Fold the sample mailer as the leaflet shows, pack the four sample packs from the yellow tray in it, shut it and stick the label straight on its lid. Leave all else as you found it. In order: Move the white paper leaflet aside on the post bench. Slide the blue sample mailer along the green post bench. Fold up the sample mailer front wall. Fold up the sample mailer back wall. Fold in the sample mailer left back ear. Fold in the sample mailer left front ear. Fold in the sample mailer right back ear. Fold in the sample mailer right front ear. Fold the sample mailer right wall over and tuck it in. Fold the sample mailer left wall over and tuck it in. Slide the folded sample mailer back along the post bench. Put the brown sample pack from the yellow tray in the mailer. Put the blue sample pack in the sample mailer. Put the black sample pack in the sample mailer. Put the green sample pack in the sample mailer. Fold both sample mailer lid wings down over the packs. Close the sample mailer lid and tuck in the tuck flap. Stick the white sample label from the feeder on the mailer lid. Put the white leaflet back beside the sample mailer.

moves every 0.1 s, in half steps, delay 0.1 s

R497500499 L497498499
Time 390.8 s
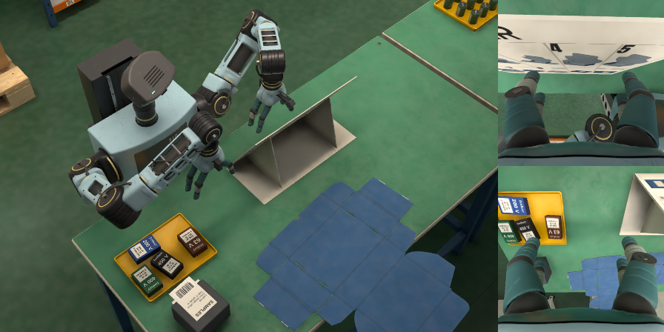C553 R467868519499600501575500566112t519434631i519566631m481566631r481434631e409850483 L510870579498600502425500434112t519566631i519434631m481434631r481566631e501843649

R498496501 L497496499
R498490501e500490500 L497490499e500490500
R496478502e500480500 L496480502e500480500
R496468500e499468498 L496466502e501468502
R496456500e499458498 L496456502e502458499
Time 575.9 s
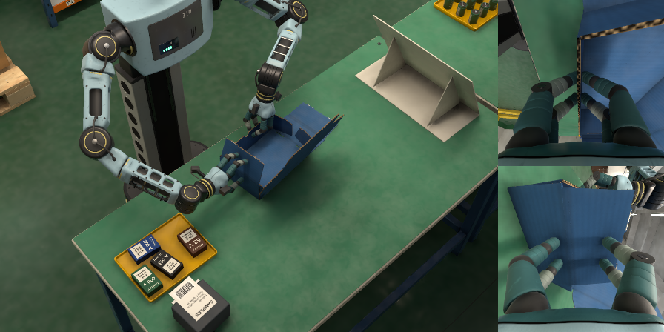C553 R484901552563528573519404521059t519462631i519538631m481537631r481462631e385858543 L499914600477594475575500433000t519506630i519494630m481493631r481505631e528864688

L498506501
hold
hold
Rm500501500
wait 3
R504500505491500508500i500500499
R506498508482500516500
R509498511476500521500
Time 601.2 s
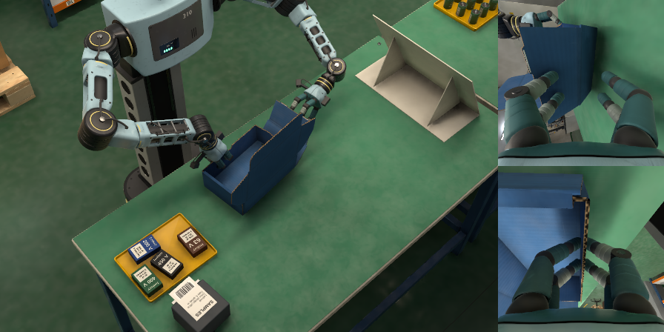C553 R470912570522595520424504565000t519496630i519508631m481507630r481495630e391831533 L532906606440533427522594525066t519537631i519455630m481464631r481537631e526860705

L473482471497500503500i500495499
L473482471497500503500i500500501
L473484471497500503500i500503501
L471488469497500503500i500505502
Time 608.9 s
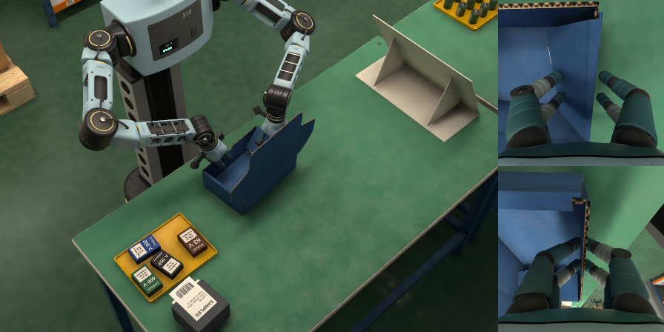C553 R470913570522595520424504565000t519496630i519508630m481507630r481495630e392831533 L513914584496600492568508573049t519532631i519467631m481467631r481533631e533856662

L505514506508500494500m500501499
Rt499524484i500462468r500529481 L505514506
L506512508505500496500
L506512508i500501500
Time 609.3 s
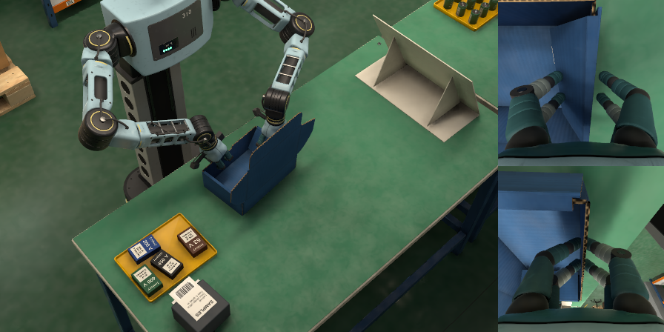C553 R470913570522595520424504565000t518496630i519508630m481507630r481495630e392831533 L514916585499600495568504573049t519532631i519467631m481467631r481533631e532856661

L508510509503500497500
L509510511
L510510512502500496500
L510508512
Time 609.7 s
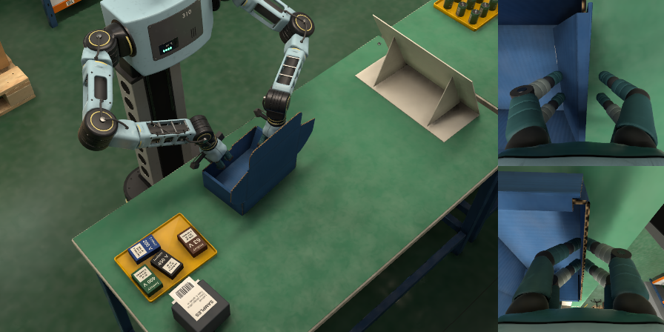C553 R470913570522595520424504565000t518496630i519508630m481507630r481495630e392831533 L515918586500600497568502573049t519532631i519467631m481467630r481533631e532856661

L509506511m500501501
L505504506502500499500
Lm500501501
hold
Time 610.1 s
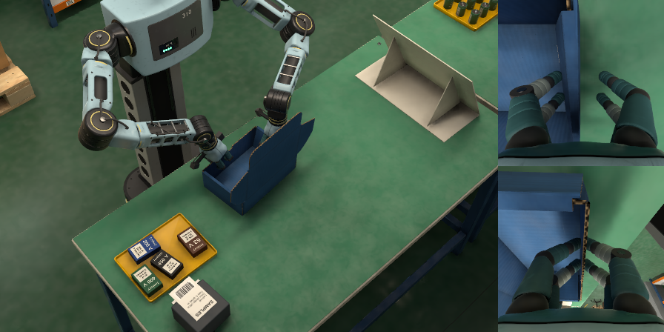C553 R470913570522595520424504565000t518496630i519508630m481507630r481495630e392831533 L516919587501600497568501573050t519532631i519466631m481466631r481533631e532856662

Li500502500
hold
Lt500495500i500501500m500501500r500495500
Li500501500
Li500501500
Lt500495500i500501500r500495500
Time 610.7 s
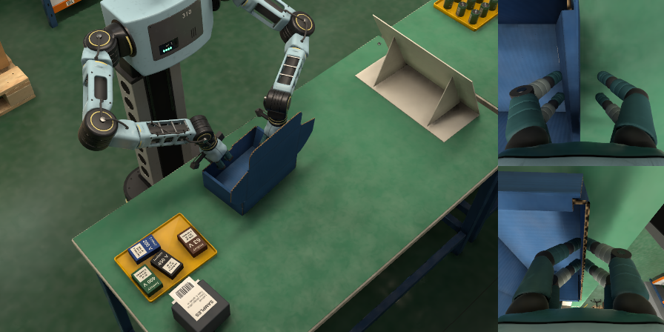C553 R470913570522595520424504565000t518496630i519508630m481507630r481495630e392831533 L516919587502600497568501573046t519528631i519466631m481466632r481529631e532856662

Lt500495500i500501500r500496500
Li500501500r500495500
Lt500496500i500501500r500496500
Lt500496500i500501500r500496500
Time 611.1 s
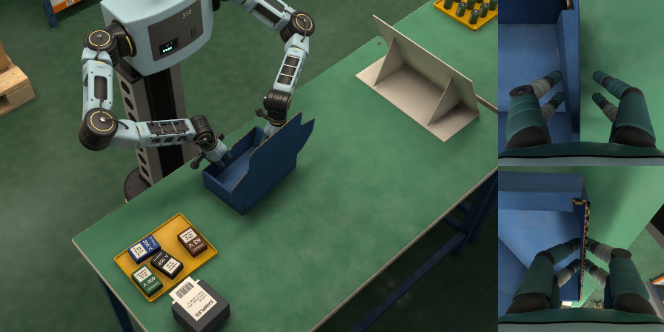C553 R470913570522595520424504565000t518496630i519508630m481507630r481495630e392831533 L516919587502600497568501573041t519523631i519466631m481466632r481525631e532856662

Lt500496500i500501500r500496500
Lt500496500i500501500r500496500
Lt500496500r500496500
Lt500496500r500496500
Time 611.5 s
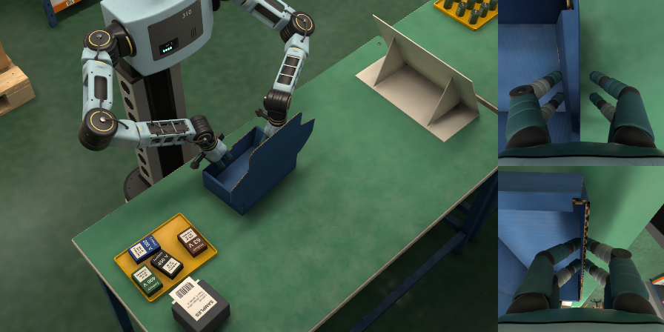C553 R470913570522595520424504565000t518496630i519508630m481507630r481495630e392831533 L516919587502600497568501573036t519519631i519466631m481466632r481520631e532856662

Lt500496500r500496500
Lt500496500r500496500
Lt500496500r500496500
Lt500496500r500496500
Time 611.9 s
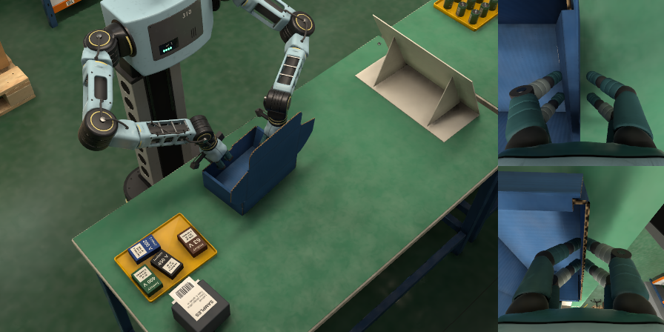C553 R470913570522595520424504565000t518496630i519508630m481507630r481495630e392831533 L516919587502600497568501573031t519514631i519466631m481466632r481516631e532856662

Lt500496500r500496500
Lt500496500r500501500
Lt500496500
Lt500496500
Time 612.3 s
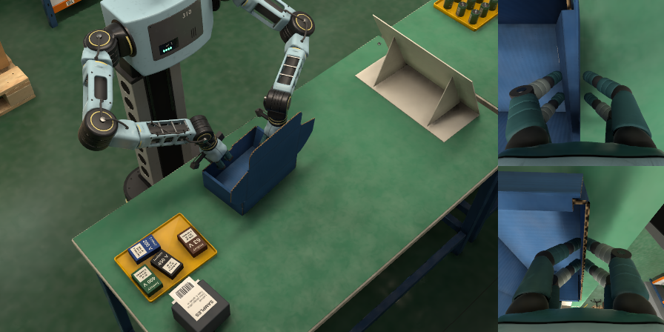C553 R470913570522595520424504565000t518496630i519508630m481507630r481495630e392831533 L516919587502600497568501573027t519509631i519466631m481466632r481513631e532856662

Lt500496500
Lt500495497i500512498m500512497r500489496
Lt500487492i500527493m500528492r500475488
Lt499479486i500541484m500541484r500465478
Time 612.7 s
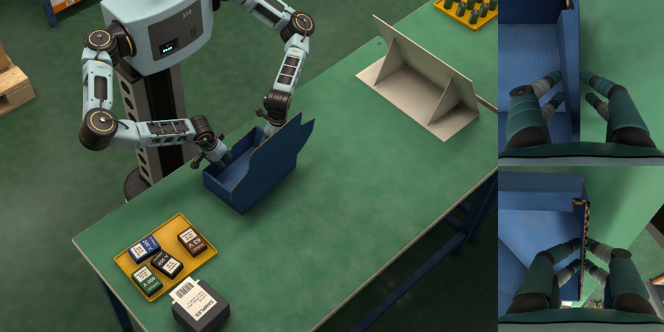C553 R470913570522595520424504565000t518496630i519508630m481507630r481495630e392831533 L516919587502600497568501573021t519505630i519468631m481468631r481511629e532856662

Lt499478485i500539483m500539483
Li500537484m500537484r500473481
Lt500480487i500529486m500529486r500475482
R498506501 Lt501480488i500526488m500526488
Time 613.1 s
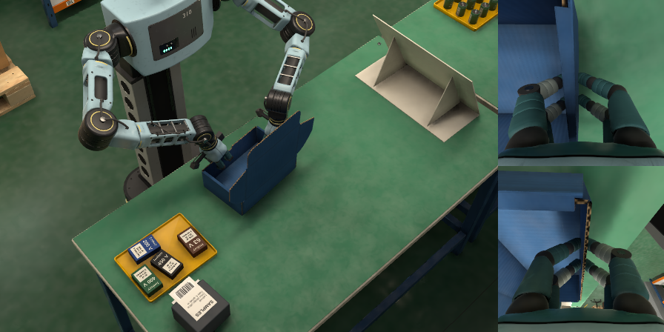C553 R470913570522595520424504565000t518496630i519508630m481507630r481495630e392831533 L516919588502600497568501573003t518501627i519482628m481482628r481501625e532856662

Rt501524484i500462467
Lr500476483
Lt500480487i500527487m500527487r500476483
hold
hold
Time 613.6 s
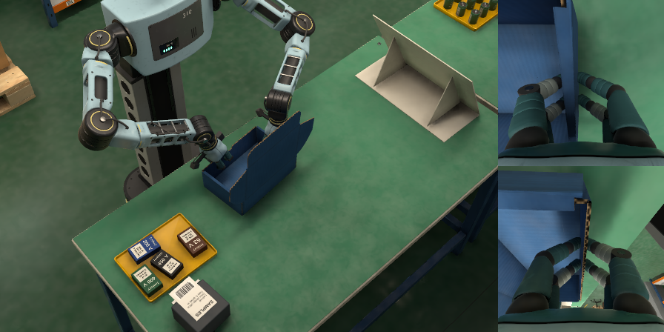C553 R470913570522595520424504565000t519496630i519508630m481507630r481495630e392831533 L517919588502600497568501573003t519500628i519481629m481481629r481500626e532856662

L497498500
hold
L498498501
hold
L498498504
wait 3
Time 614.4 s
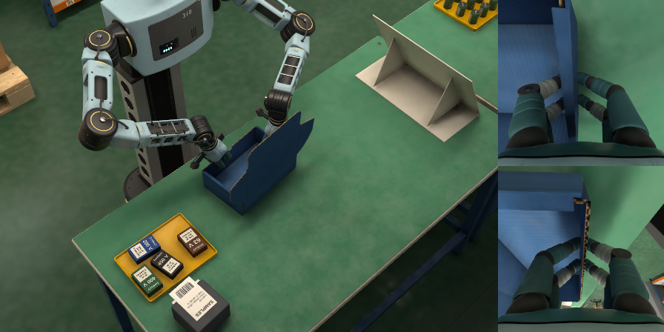C553 R470913570522595520424504565000t519496630i519508630m481507630r481495630e392831533 L517919588502600497568501573003t519500628i519481629m481481629r481500626e533856663

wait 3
L501498502
L503498503
Lt500482488i500528486r500476482
hold
hold
L500498500t500487492i500521491m500521491r500483488
Lt500496498i500506498m500506498r500495497
L499498498t500501500i500499500m500499500r500501500
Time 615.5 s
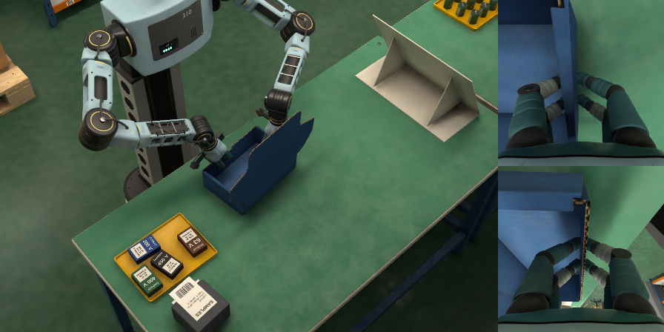C553 R470913570522595520424504565000t519496630i519508630m481507630r481495630e392831533 L517919588502600497568501573004t519500628i519480629m481480629r481500626e533856663

L497498497t500503500i500497500m500497500r500503500
L496498495t500507500i500495500m500495500r500507501
L495496494t500522501i500485501m500485501r500522503
L493490495t500527501r500526503
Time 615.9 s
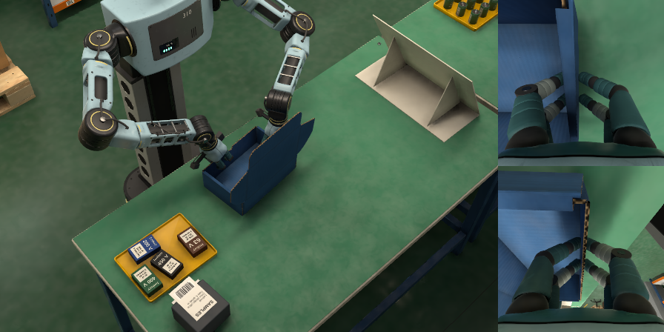C553 R470913570522595520424504565000t519496630i519508630m481507630r481495630e392831533 L516919587502600497568501573018t519509629i519474630m481474630r481508628e532856662

L493480495t500518502i500493501m500493501r500518503
L493474495i500502501m500502501
L495466497t500500501i500507500m500507500
L497452497i500507501m500507501
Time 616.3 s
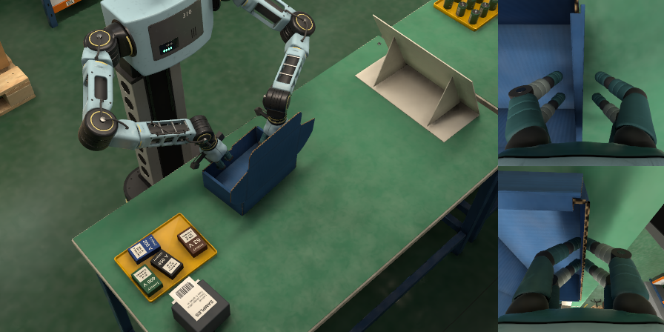C553 R470913570522595520424504565000t519496630i519508630m481507630r481495630e392831533 L515915586502600497568501573042t519527631i519469631m481469631r481526631e533855661

L499434498m500505500
L500420500
L503416503500506500500
R500506503 L512428511500542500500i500501500
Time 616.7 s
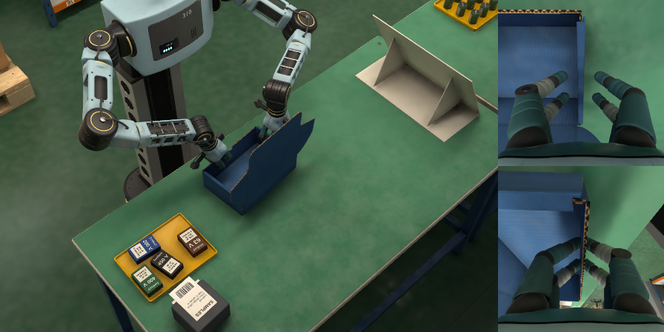C553 R470913570522595520424504565000t519496630i519508630m481507630r481495630e392831533 L515903586502600497569501573037t519526631i519473631m481474631r481526631e535851661

R501504504500502500500 L521446519502582499500
R502504506500504500500 L529458522502610499500
R503504510500506500500 L532464522502622499500
R503502510 L534466521501624502500
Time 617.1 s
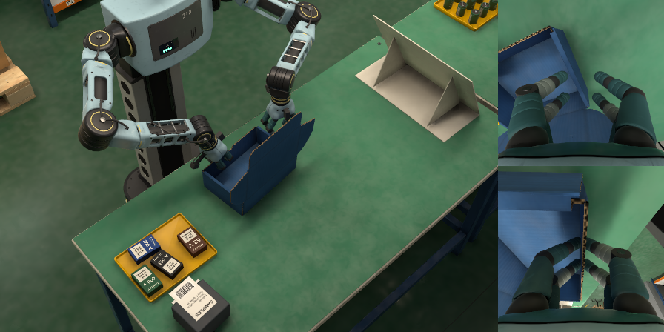C553 R470913570523595519425504567000t519495630i519507630m481507630r481495630e392831533 L520894589501600496596500527036t519526631i519474631m481474631r481526631e538846664

R505502512500504500500 L534466521501626502500
R503502510500504500500 L533464517500626500500
R505500509500506500500 L531466515500626500500
R505500509 L530466511499626498500
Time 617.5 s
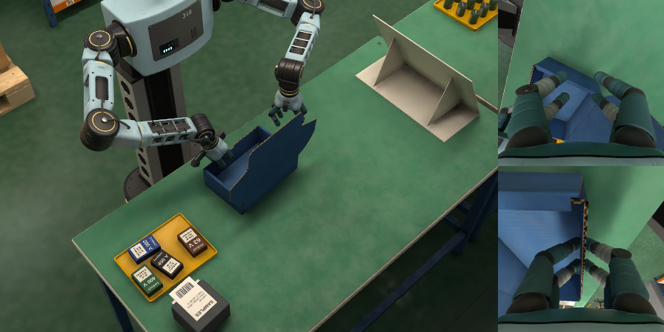C553 R471913571523595519427504568000t519495630i519507630m481507630r481495630e393832533 L525889592498600497589501454036t519526631i519474631m481474631r481526631e540841667

R505500509500506500500 L535466510499624498500
R504498507 L533466508499624498500
R502498509500506500500 L534466505502626499500
R502496509 L532468504502626499500
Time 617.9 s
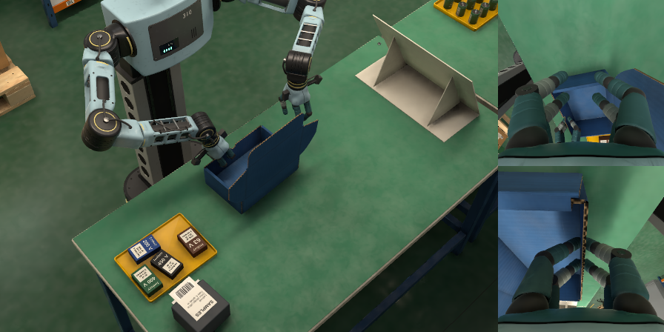C553 R472912572524595518429504570000t519495630i519507630m481507630r481495630e394832533 L531883593496600499535500406036t519526631i519474631m481474631r481526631e542837669

R501496507500506500500 L533468501499626498500
R502496506 L531468500499626498500
R502496506500506500500 L531466497499626498500
L532464494500626500500
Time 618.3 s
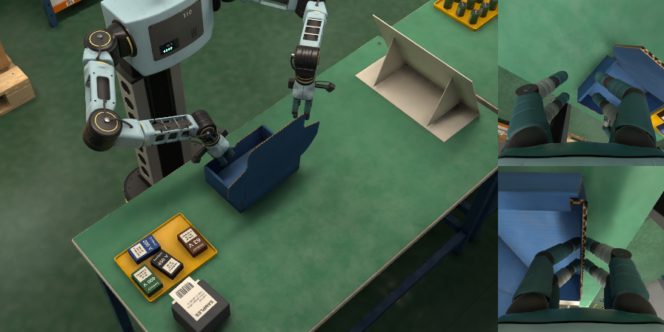C553 R472912573524595518431504573000t519495630i519507630m481507630r481495630e395832533 L536878593497600501463500407036t519526631i519474631m481474631r481526631e542833669

L532464488500626500500
L532466486500626500500
L533466483499626498500
L533466483499624498500
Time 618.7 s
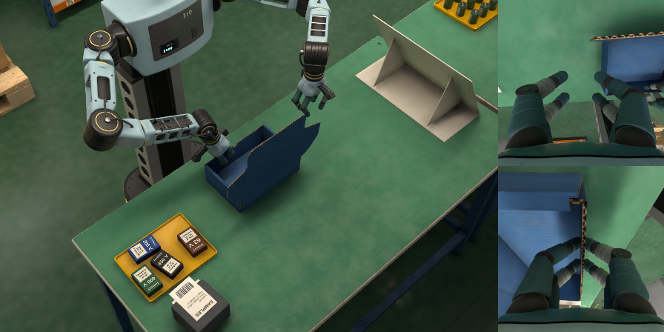C553 R473912574525595517432504573000t519495630i519507630m481507630r481495630e395832533 L542872591498600503410500457036t519526631i519474631m481474631r481526631e542830666

L531468478499624498500
L532468476499626498500
L532468473499626498500
L533466471499626498500
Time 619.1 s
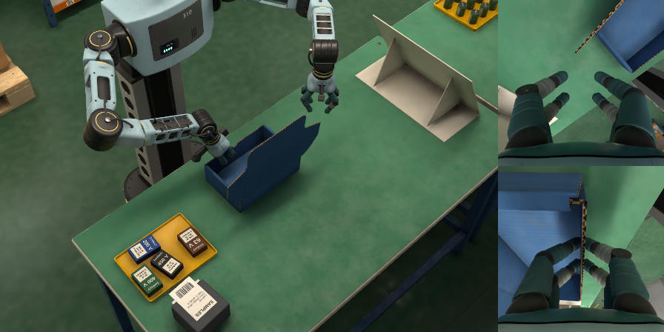C553 R473912574525595517432504573000t519495630i519507630m481507630r481495630e395832533 L548866587501600503404500529036t519526631i519474631m481474631r481526631e542826662

L529466473499618498500
L520474480499584498500
L509486489499546498500
hold
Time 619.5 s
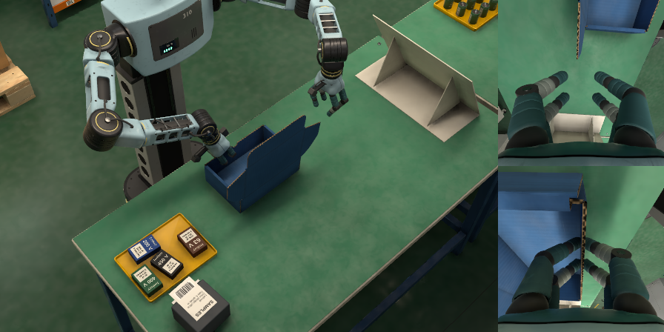C553 R473912574525595517432504573000t519495630i519507630m481507630r481495630e395832533 L553862583502600502433500574036t519526631i519474631m481474631r481526631e540823657

hold
L497500503500500500500
hold
B502500500
B509500500
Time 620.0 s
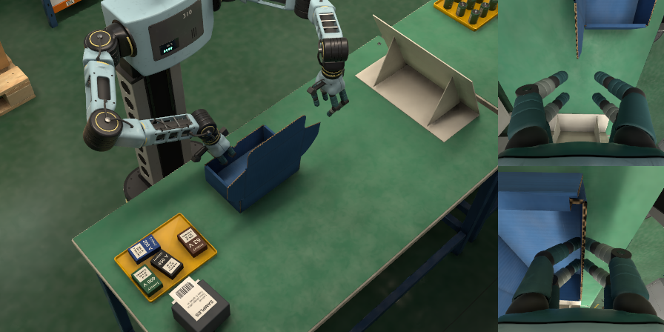C553 R473912574525595517432504573000t519495630i519507630m481507630r481495630e395832533 L553862583502600501434500575036t519526631i519474631m481474631r481526631e541823657

R498500501 B518500500
B528500500
B536500500
B543500500
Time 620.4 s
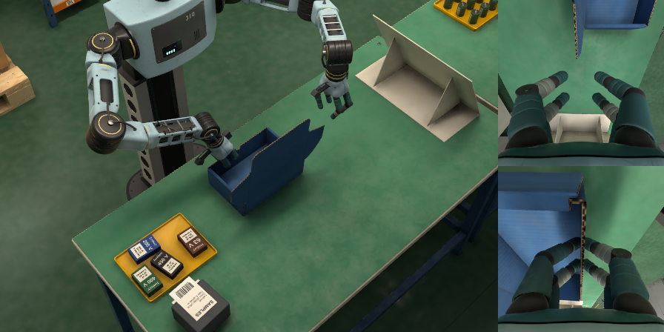C553 R478912568525595517432504573000t519495630i519507630m481507630r481495630e402832525 L558862577502600501434501575036t519526631i519474631m481474631r481526631e547823648

B548500500
B552500500
B554500499
L498498501 B553500499
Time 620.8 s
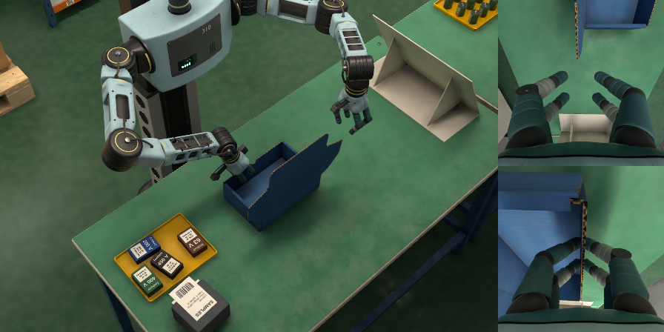C553 R491912552525595517432504573000t519495630i519507630m481507630r481495630e416832510 L572862561502600501434500575036t519526631i519474631m481474631r481526631e561823633

B551500500
Rt499524485m500467476 B547500500
B541500500
B534500500
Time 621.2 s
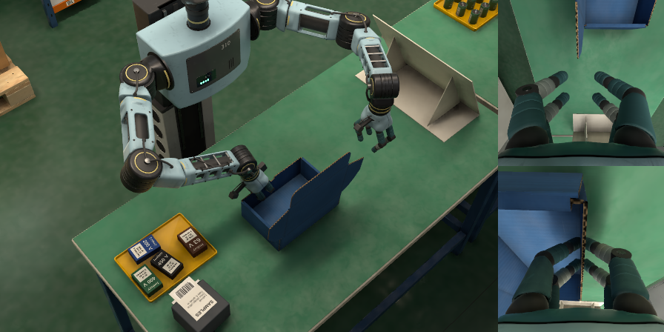C553 R505912536525595517432504573000t519495630i519507630m481507630r481495630e428832495 L586862545502600502434500575036t519526631i519474631m481474631r481526631e574823618

B525500500
B516500500
hold
hold
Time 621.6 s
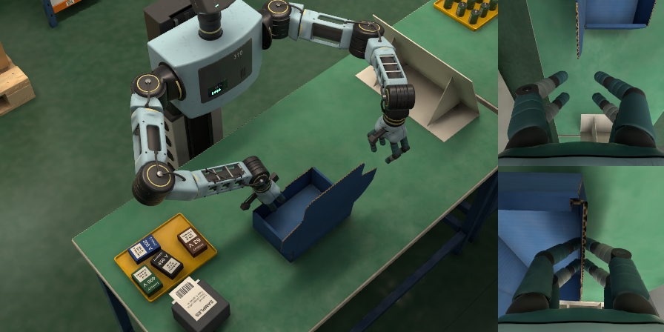C553 R511912529525595517432504573000t519495630i519507630m481507630r481495630e433832489 L592862538502600502434500575036t519526631i519474631m481474631r481526631e579823613

hold
hold
hold
hold
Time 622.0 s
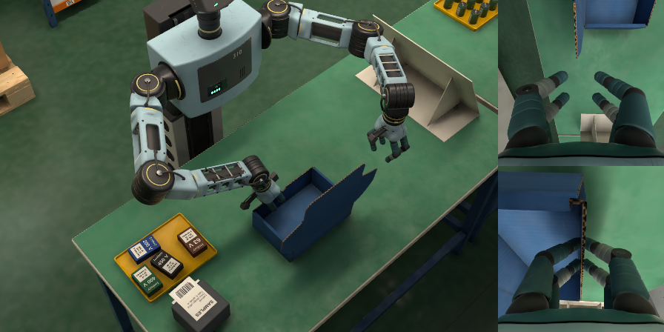C553 R511912530525595517432504573000t519495630i519507630m481507630r481494630e433832489 L591862539502600501434500575036t519526631i519474631m481474631r481526631e579823612

hold
hold
Rt500523485i500463470m500469477r500528482
Rt500512494i500480488m500484491r500514493
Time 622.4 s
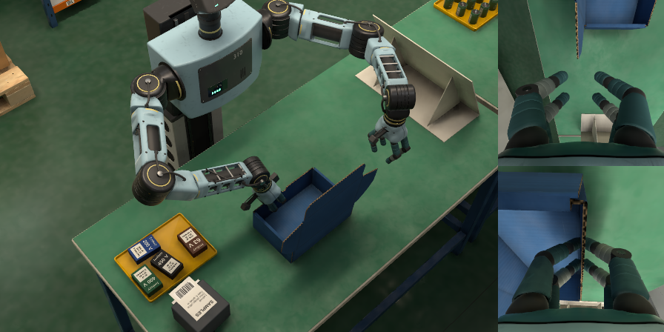C553 R511912529525595517432504573000t519495630i519507630m481507630r481494630e433832489 L592862539502600501434500575036t519526631i519474631m481474631r481526631e579823612

R497496500t500499500i500501500m500501500r500499500
R494486500t500498500i500502500m500502500r500498500
R492474497t500496500i500504500m500504500r500496500
R486454493t500487500i500511500m500512500r500488500
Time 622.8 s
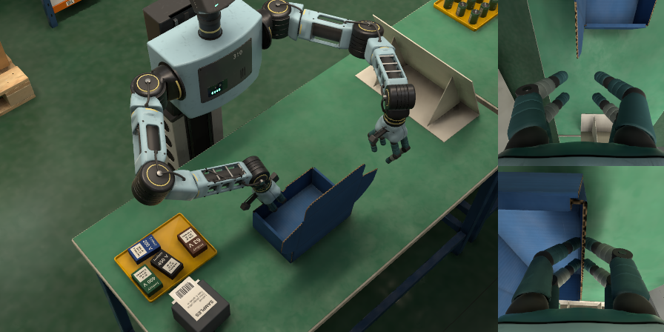C553 R511911529525595517432504573001t519493631i519510631m481510630r481492631e432831489 L592862539502600501434500575036t519526631i519474631m481474631r481526631e579823612

R480438488t500473500i500526500m500525500r500473499
R470432483498500501500t500467500i500533500m500534501r500466500
R456438480497502505500t500463500i500539500m500539501r500461500
R436454471493504511500t500473500i500528500m500528500r500471500
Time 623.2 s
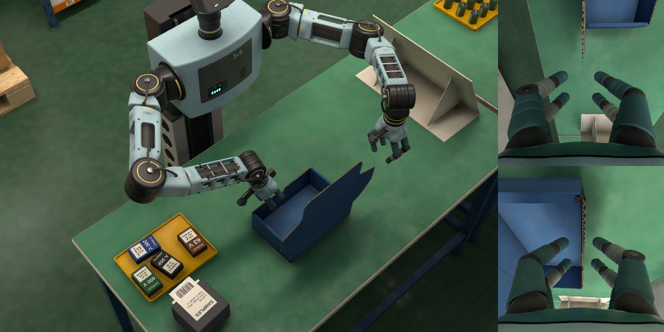C553 R507901527525595517432505574054t519464631i519535631m481535631r481466631e425826488 L592862539502600501434500575036t519526631i519474631m481474631r481526631e579823612

R416470464490506516500
R403482457488506520500m500507499
R397488454487506522500e430478510
R396494455487506522500
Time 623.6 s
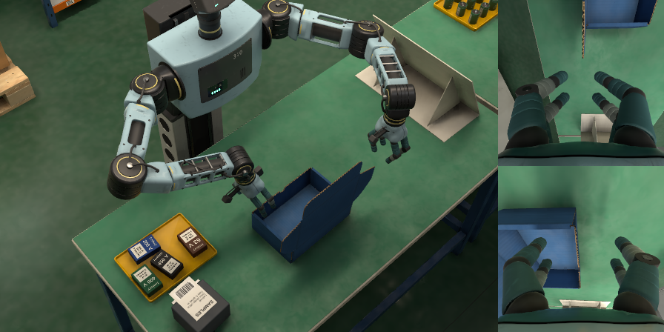C553 R494896520517598511435503576097t519443631i519557631m481556631r481444631e413823489 L592862539502600501434500575036t519526631i519474631m481474631r481526631e579823612

R394500456487506522500
R393510458490504519500
R391516456492504515500
R391522456493504511500
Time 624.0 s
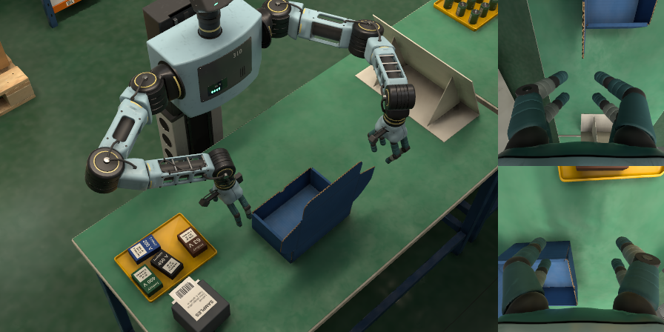C553 R476896513507600504437502577098t519443631i519557631m481557631r481443631e398822494 L592862539502600501434500575036t519526631i519474631m481474631r481526631e579823613

R394526456493504511500
R401530458493502511500
R412536462495502510500
R430544468
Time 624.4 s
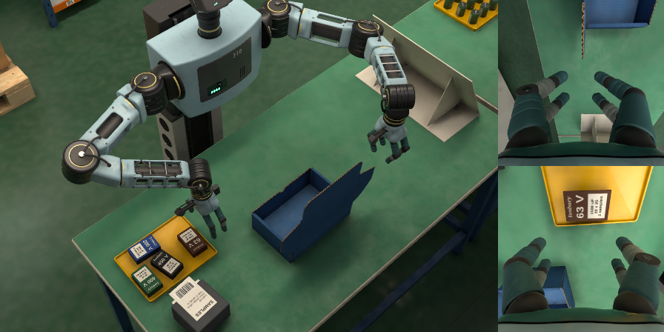C553 R459900505502600500438501579098t519443631i519557631m481557631r481443631e383824502 L591862539502600501434500575036t519526631i519474631m481474631r481526631e579823612

R447548472
R469536482
hold
R494506500498500501500
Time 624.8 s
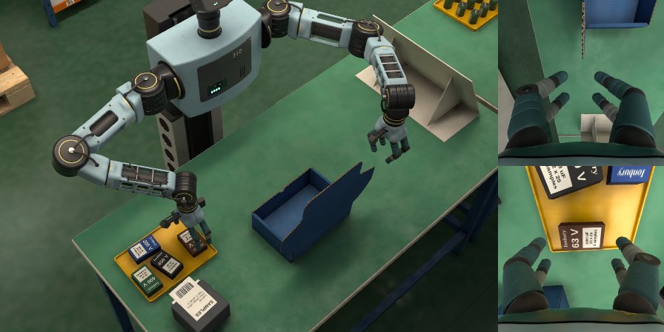C553 R451907500500600500438500579098t519443631i519557631m481557631r481443631e380825505 L591862539502600501434500575036t519526631i519474631m481474631r481526631e579823612

hold
hold
R500498503
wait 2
R503498503
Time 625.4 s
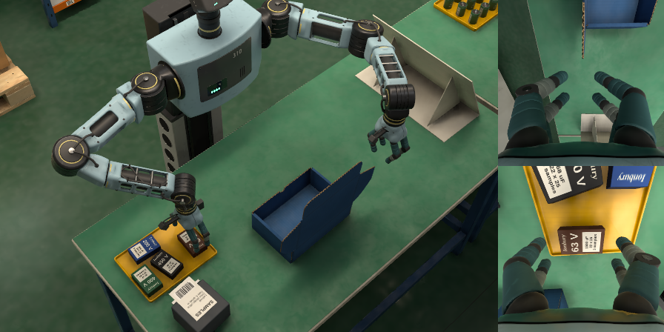C553 R450908500500600499438500579098t519443631i519557631m481557631r481443631e380825505 L591862539502600502434500575036t519526631i519474631m481474631r481526631e579823612

hold
hold
hold
hold
R498512501
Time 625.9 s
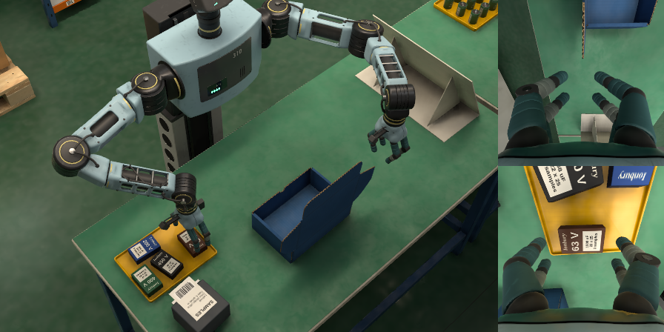C553 R451908500500600499438500579098t519443631i519557631m481557631r481443631e380825505 L591862539502600502434500575036t519526631i519474631m481474631r481526631e579823612

R498528501
R500540503
R500544503
R500544503
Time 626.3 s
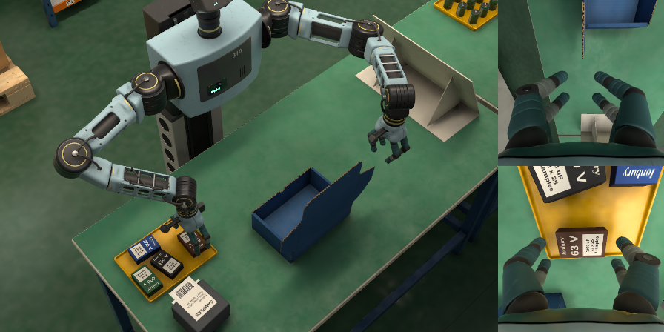C553 R451913500499600499438500579098t519443631i519557631m481557631r481443631e382826503 L591862539502600501434500575036t519526631i519474631m481474631r481526631e579823612

R498542501
R498528501
R498514501
hold
